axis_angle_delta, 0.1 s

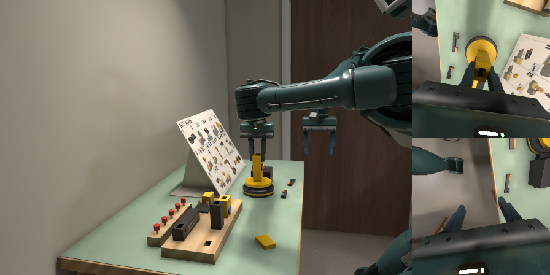R 332 -199 890, 0 0 -100, 95 30 0, 74. L 489 -31 886, 1 0 -100, 95 31 0, 28. Base. Camera 3 922 1164, 58 -79 -18, -81 -58 -5

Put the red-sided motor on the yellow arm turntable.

right position: 0.0 0.0 0.0
left position: 0.0 0.0 0.0; rotation: -0.42 -0.91 0.00 0.5; gripper: 4.6
base: 0.0 0.0 0.0
